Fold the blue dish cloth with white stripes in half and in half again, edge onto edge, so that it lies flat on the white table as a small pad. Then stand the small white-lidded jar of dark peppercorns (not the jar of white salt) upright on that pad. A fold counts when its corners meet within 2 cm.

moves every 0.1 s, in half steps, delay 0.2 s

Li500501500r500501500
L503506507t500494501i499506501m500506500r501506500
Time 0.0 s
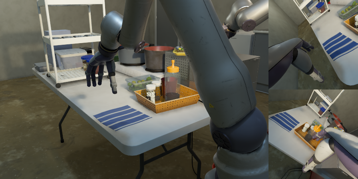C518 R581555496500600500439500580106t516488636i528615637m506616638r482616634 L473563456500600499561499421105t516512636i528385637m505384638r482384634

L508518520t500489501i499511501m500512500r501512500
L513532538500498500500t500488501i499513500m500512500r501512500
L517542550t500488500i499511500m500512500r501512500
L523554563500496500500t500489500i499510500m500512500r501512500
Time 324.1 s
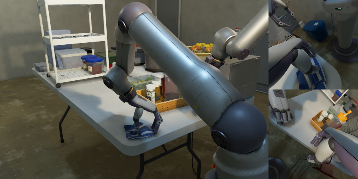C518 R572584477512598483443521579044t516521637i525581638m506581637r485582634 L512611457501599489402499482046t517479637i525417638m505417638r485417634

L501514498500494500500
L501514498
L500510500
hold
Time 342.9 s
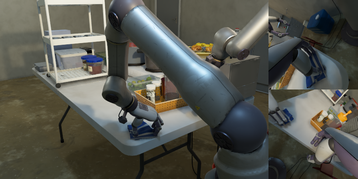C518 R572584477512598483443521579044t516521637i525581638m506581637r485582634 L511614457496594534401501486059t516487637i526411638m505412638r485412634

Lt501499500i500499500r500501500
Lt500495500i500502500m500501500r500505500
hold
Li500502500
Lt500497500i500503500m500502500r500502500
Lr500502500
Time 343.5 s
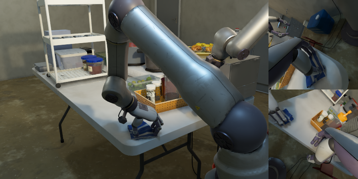C518 R572584477512598483443521579044t516521637i525581638m505581637r485582634 L511614457496594534401501486055t516484637i526412638m506413638r485416634

Lt500499500r500502500
Lr500502500
hold
L498506503
L496504507
L493504510
L493504514
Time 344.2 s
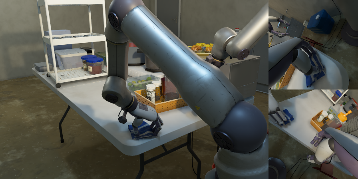C518 R572584477512598483443521579044t516521637i525581638m506581637r485582634 L511614457496594534401501486052t516482637i526413638m505415638r486419634

L494504516m500501500
L495506511r500501500
L496504507
L497504505
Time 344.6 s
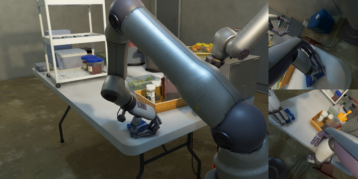C518 R572584477512598483443521579044t516521637i525581638m506581637r485582634 L509614460496594534401501486051t516482637i526414638m505415638r486419634

L498496503
L499486502499500502500i500501500
L503476502494500501500
L507468504488500499500t500502500i500499500m500497500r499492500
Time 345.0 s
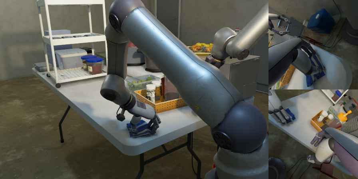C518 R572584477512598483443521579044t516521637i525581638m506581637r485582634 L509613461496594534401501486050t516482637i526414638m506416638r486420634

L507474507479498498500t500503500i500498500m500496500r499491500
L509484508473496497500
L512494508472498495500
L511498509474498495500i500499500
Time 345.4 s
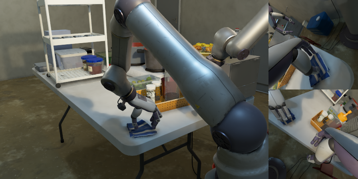C518 R572584477512598483443521579044t516521637i525581638m506581637r485582634 L510608461497597523401500485054t516484637i526413638m505413638r485413634

L507500507482498498500
L505500503490498501500
L502500501496500499500
hold
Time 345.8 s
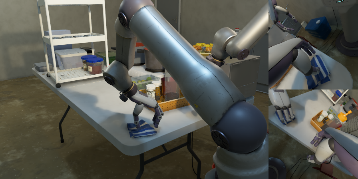C518 R572584477512598483443521579044t516521637i525581638m506581637r485582634 L512607462499600507401500484056t516485637i526413638m505412638r485411634

hold
hold
R508498503500502500500 L500484500t500504500i500496500m500497500r500496500
R518496505500504500500 L501466503500498500500
R523494506500504500500 L498456513498490499500m500497500
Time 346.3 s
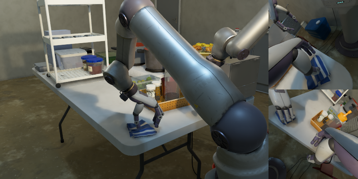C518 R572584477512598483443521579044t516521637i525581638m506581637r485582634 L512607462499600505401500484056t516485637i526412638m506412638r485411634

R524494507500506500500 L495458528496482495500
R530492508500508500500 L494466542496472492500
R535492512500508500500 L493474550496466492500
R538492511500508500500 L492476552494464494500
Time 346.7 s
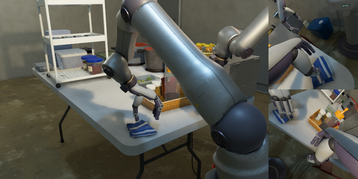C518 R577583478511598482446521581044t516521637i525581638m505581637r485582634 L512599465500600504403501477063t516488637i526409638m505408638r485408634

R537492510500508500500 L492476552494464494500
R534492511500508500500 L492474552496464492500
R534492511501508498500 L492474555496464492500
R528494509501506498500 L493476553497464493500
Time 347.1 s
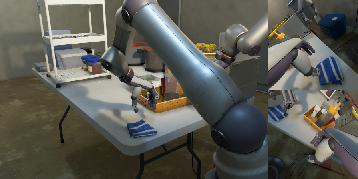C518 R584581481510598482451521585044t516521637i525581638m506581637r485582634 L510593476505600500413504452063t516488637i526409638m506408638r485408634

R522494507500504500500 L493478553497462493500
R517496504500504500500 L494478552496462492500
R515496503 L496478553496464492500
L499480552496466492500
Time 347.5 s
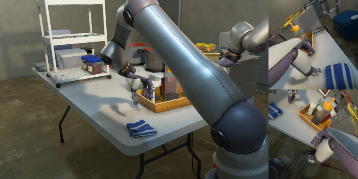C518 R591579483509598482455520587044t516521637i525581638m505581637r485582634 L509588488511599499430507429063t516488637i526409638m506408638r484408634

L502480554496464492500
L504482555496464495500
L506482555496464495500
L506482555496464492500
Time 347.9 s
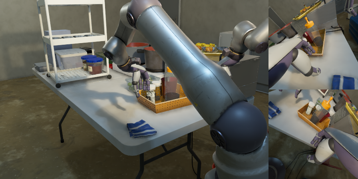C518 R593579483509598482456520588044t516521637i525581638m506581637r485582634 L508583500517598498453507412063t516488637i526409638m505408638r485408634

L511482556496464492500
L513486557496464492500
L514486558497464493500
L516488559496462495500
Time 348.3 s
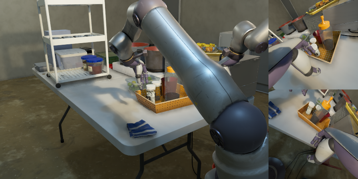C518 R592579483509598482456520588044t516521637i525581638m505581637r485582634 L510579512523597499478504402063t516488637i526409638m505408638r484408634

L519488558494462494500
L521488558496464492500
L521490558496464492500
L521490558494464494500
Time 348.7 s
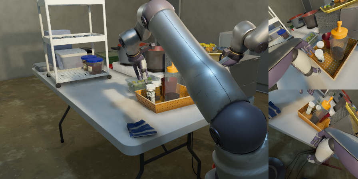C518 R593579483509598482456520588044t516521637i525581638m506581637r485582634 L514576525527596503507501400063t516488637i526409638m506408638r484408634

L521490558496464495500
L521490558497462493500
L521494555496464492500
L523504549496472495500
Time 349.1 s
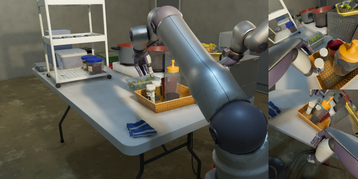C518 R593579483509598482456520588044t516521637i525581638m506581637r485582634 L519574538531595507533496406063t516488637i526409638m505408638r484408634

L525516546497482498500
L525528538498490499500
L526534529
L522530522
